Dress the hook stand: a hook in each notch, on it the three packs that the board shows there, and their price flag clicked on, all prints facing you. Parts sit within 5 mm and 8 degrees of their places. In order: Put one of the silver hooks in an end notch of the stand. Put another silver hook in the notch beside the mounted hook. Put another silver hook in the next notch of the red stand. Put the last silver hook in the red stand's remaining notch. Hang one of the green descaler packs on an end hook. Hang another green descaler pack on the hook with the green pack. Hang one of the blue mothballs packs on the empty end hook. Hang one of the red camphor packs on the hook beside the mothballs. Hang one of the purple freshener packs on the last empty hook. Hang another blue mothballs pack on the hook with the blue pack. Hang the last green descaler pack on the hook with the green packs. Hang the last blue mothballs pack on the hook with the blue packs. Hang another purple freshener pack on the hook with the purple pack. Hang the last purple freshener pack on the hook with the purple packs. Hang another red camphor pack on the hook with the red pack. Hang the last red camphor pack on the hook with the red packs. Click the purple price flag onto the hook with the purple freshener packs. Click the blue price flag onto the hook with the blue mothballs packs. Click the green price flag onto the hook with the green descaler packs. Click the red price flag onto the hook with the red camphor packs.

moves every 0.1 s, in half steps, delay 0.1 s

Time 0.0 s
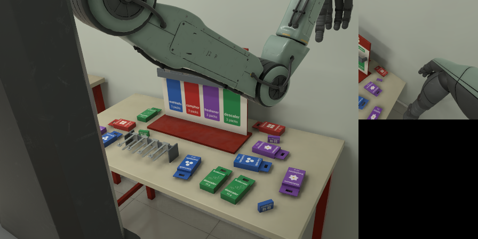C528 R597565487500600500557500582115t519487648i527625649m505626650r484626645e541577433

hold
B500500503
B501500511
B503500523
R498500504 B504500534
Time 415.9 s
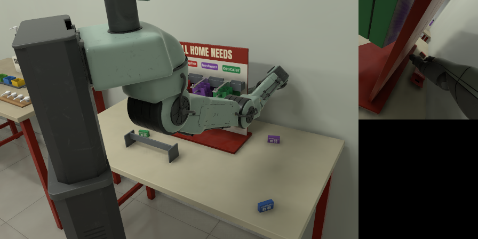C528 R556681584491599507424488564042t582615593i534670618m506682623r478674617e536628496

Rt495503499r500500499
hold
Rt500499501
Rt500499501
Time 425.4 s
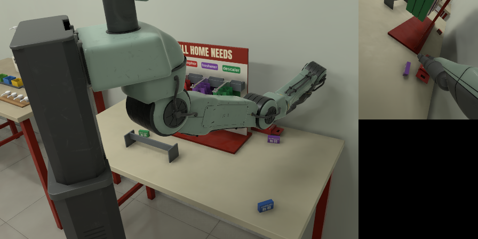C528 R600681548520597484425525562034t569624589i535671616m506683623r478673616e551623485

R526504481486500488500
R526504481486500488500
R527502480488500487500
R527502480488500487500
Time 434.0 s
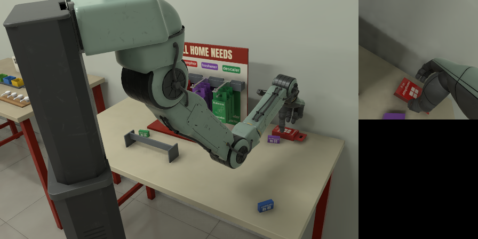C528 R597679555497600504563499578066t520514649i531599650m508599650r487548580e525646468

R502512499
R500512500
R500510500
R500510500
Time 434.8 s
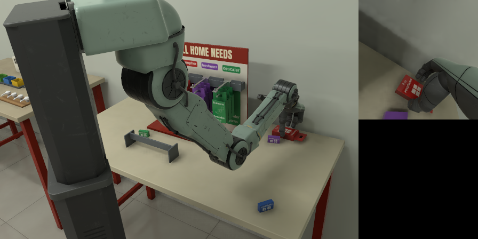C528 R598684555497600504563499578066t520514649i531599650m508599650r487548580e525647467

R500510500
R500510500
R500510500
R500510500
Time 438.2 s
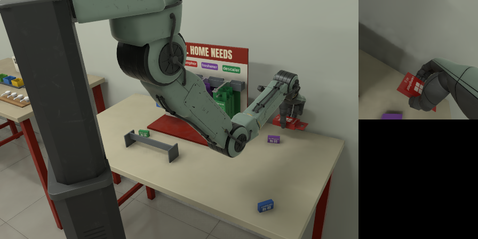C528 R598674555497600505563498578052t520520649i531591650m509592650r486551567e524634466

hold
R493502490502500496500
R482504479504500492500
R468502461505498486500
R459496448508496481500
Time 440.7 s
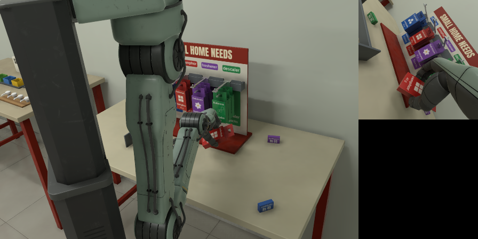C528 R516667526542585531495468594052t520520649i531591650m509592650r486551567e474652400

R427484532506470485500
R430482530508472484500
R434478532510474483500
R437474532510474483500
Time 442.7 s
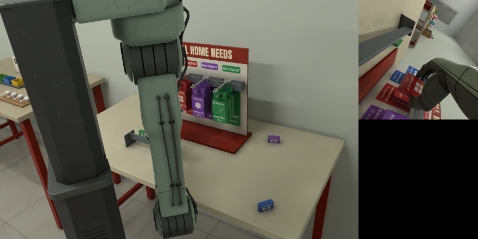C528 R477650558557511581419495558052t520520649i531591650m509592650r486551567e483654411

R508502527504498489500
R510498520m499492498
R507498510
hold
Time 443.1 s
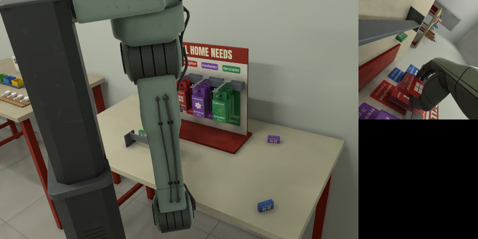C528 R478650563557505582418499557052t520520649i531591650m508592650r486551567e482654415

hold
hold
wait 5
R504500502
R508500504
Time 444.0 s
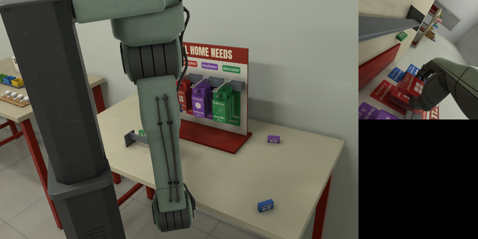C528 R478650563556506582418499557052t520520649i531591650m508591650r486551567e482654415

R509500506500498500500
R509502506
R509500506
R508498507
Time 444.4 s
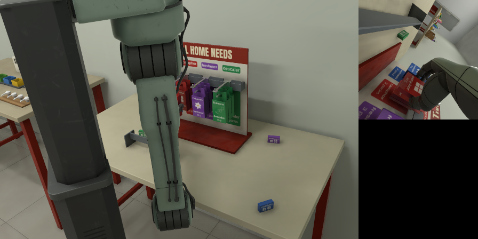C528 R480650565556506583417499556052t520520649i531591650m508591650r486551567e481654416

R507498510
R507500510
R507500510
R507498510
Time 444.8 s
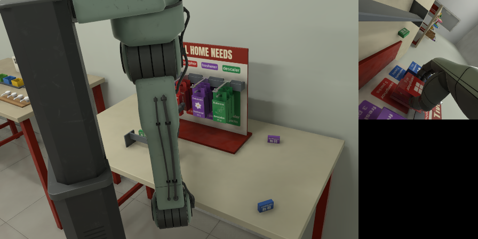C528 R482650567556505583417499556052t520520649i531591650m508591650r486551567e481654417

R507500510
R506500508
R508500507
R508500507
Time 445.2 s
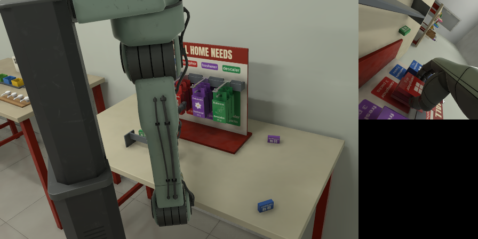C528 R484650569556505583417499556052t520520649i531591650m508591650r486551567e481654419

R509500508
R507498510
R506498508
R506498508
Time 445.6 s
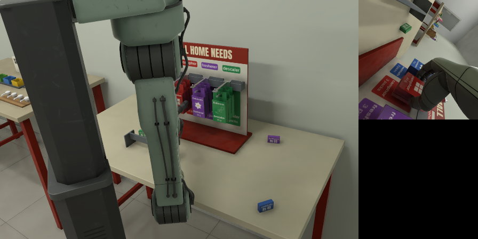C528 R485649571556505583417499556052t520520649i531591650m508591650r486551567e481654421

R506500508
R505502506
R502504503
R500504500
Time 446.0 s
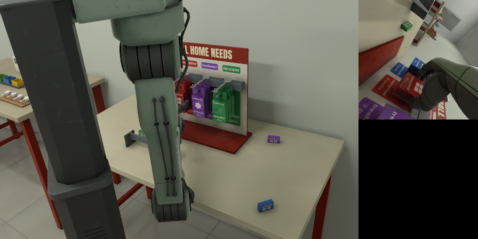C528 R486650572556505583417499556052t520520649i531591650m508591650r486551567e481654423

hold
hold
R500500500
hold
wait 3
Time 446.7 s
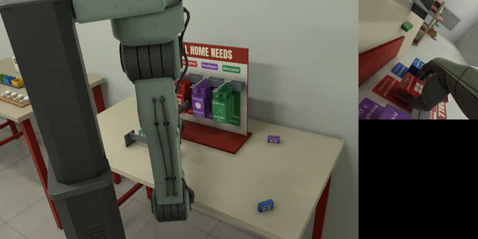C528 R486650572556506583417499556052t520520649i531591650m508591650r486551567e481654423

hold
R497500502t499515498
R495502504
hold
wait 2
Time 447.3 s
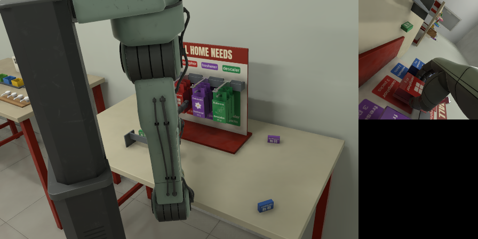C528 R486651573556506583417499556052t519520649i531591650m508591650r486551567e481654423

Rt501508499i500496500m500496499
Rt501500500i500500501m500499500
Rt500499500i500501500m500501500
hold
Rt499500500i500501499m500501500
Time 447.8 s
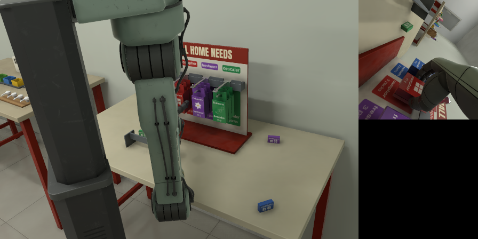C528 R486651573556506583417499556055t520518649i531592651m508592650r486551567e481654423

Rt499499500i500501500m500501500
Rt499495500i500505500m500505500r500500501
Rt500495500i500505500m500506500r500498506
Rt501497500i500504500m500504500r500499506
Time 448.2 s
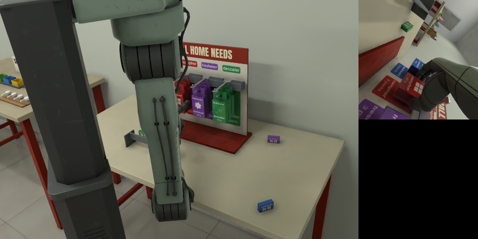C528 R486651573556505583417499556059t519516649i531594650m508595650r486551568e481654423

Rr500499507
Rr500499506
Rr500499505
Rr500499503
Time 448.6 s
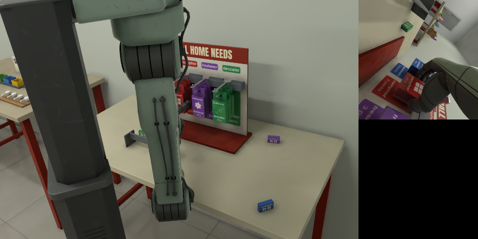C528 R486651573556505583417499556066t520513649i531598650m508599650r487549576e481654423

hold
Rr500500501
R495500494
R488500487
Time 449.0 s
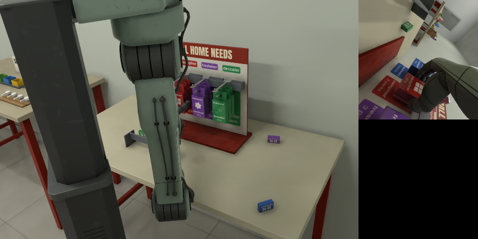C528 R486651573556505583417499556066t520513649i531598650m508599650r487548580e481654423

R479500476
R475502464
R474502459498500501500
R474500459497500502500
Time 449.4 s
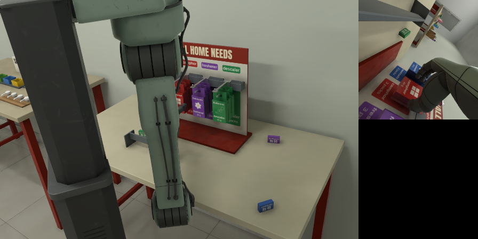C528 R481651566556506583417499556066t520513649i531598650m508599650r487549580e481654418

R480500463496502508500
R488502464494504512500
R498506467490504517500
R509506468487506522500
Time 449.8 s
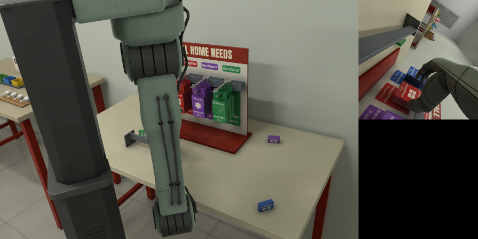C528 R477652558557513581418495558066t520513649i531598650m508599650r487549580e483654411

R517508470485508526500
R521510472485510526500
R526512471485512526500
R530514470485512526500
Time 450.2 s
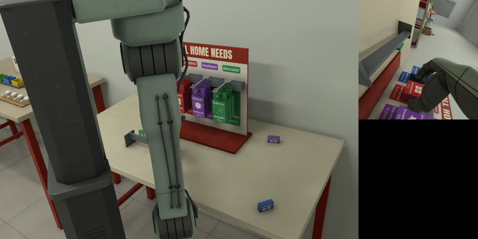C528 R481655551557534575424486564066t520513649i531598650m508599650r487549580e483653406

R534518469485514526500
R537518470484516525500
R542518469485518524500
R546518468485518524500
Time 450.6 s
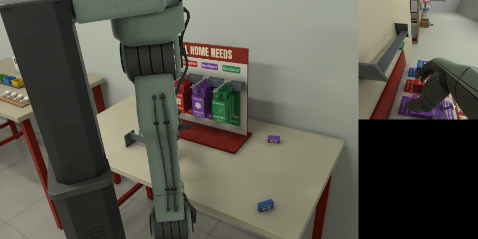C528 R489659543556553564435480573066t520513649i531598650m508599650r487549580e482652403

R552516466485520524500
R556514465487522522500
R558514464488522521500
R560514463489524518500
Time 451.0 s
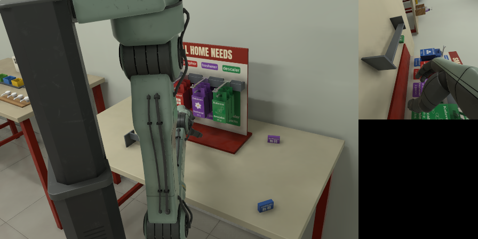C528 R500664535552569549451477584066t520513649i531598650m508599650r487549580e478652400

R562514466489526518500
R563514468492526519500
R564514469492526519500
R568514471493528518500
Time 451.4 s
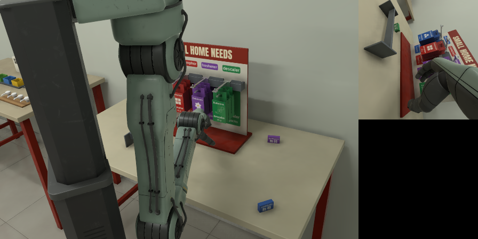C528 R514668526549580535471477593066t520513649i531598650m508599650r487549580e474652400

R572512476495528516500
R574508479495528516500
R578504484496528515500
R583506491496528515500
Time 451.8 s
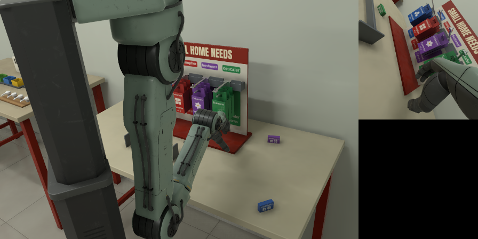C528 R530670520542588522495478597066t520513649i531598650m508599650r487549580e472653406

R586508498498526514500
R587508503498524514500
R586506511499520516500
R587502523499518516500
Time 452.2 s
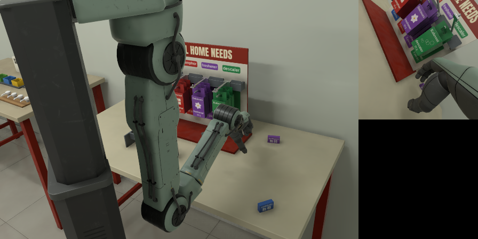C528 R548672519534593514516480597066t520513649i531598650m508599650r487549580e476654417

R587504533498514517500
R581508542496512518500
R574508549494508519500
R565506557496506521500
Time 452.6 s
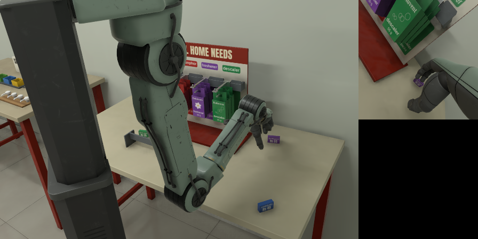C528 R566674527521597509528485595066t520513649i531598650m508599650r487549580e491653433

R558504561493504520500
R553504565493502520500
R543502555493502518500
R530500537494502512500
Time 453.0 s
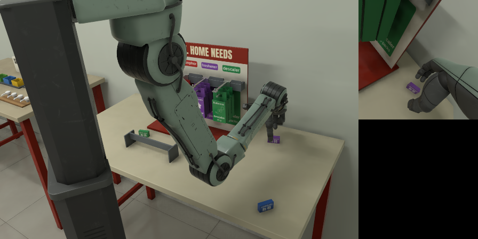C528 R578676540504600503532496595066t520513649i531598650m508599650r487549580e509646450

R518498521498500507500
R506498508
hold
hold
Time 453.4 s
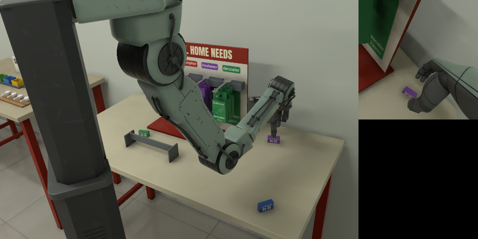C528 R582675544499600500532500595066t520513649i531598650m508599650r487549580e517642457

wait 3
R500500500
hold
hold
R500502500t500503500i500497500m500497500
R500506500t500507500i500493500m500493500
R500508500t500510500i500490500m500491500
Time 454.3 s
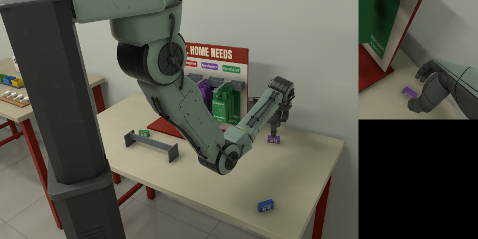C528 R582676544500600501532499595065t520514649i531598650m508598650r487549580e516642456

R500510500t500511500i500490500m500490500
R500510500t500510500i500495500m500490500
R500510500t500504500i500495500m500495500
R501510502498500501500t500503500i500495500m500496500
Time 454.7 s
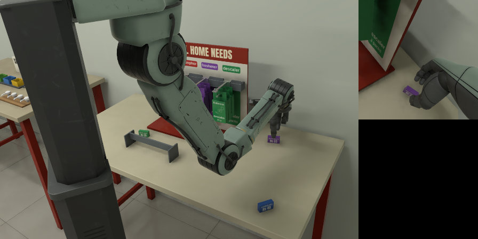C528 R582678544500600501532499595041t520526649i531586650m508585650r487549580e516642456

R500510500t500501500i500499500m500499500
R500510500i500499500m500499500
R500510500t500502500i500499500m500499500
R500510500t500507498i499495499m500496499r500500498
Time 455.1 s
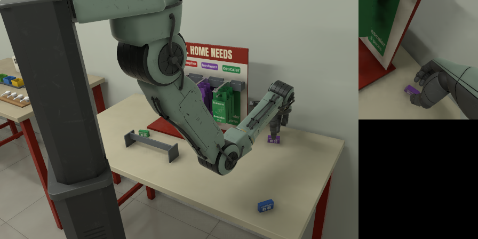C528 R582680544499600500532500595035t520528649i531583650m508582650r487549580e516642456

R500512500499498498500t500502500i500499500m500499500r500499500
R500512500m500501500r500500501
R500510500r500500501
R500510500
